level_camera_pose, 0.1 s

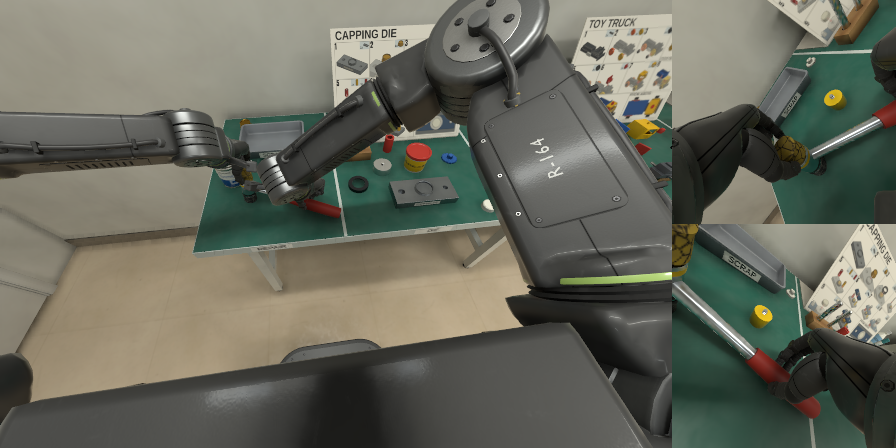R -74 453 367, 0 100 0, 27 0 96, 19, tips 13 22 104, 20 53 105, 6 53 104, -9 36 47, -18 35 43. L -219 389 399, -14 99 6, -8 5 -100, 19, tips 12 -17 104, 12 -60 105, 6 -38 53, -8 -36 47, -18 -35 43. Base. Camera 489, 0 84 55, 100 0 0
R481613342500600500527500596019t500500500i500500500m500500500r500500500l500500500 L445597350486599506492505400019t500500500i500500500m500500500r500500500l500500500 B500500500

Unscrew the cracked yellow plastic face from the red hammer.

R481614342500600500527500596004t503517495i498491497m499493497l501499501 L445597350486599506492505400023t500503500i500497500
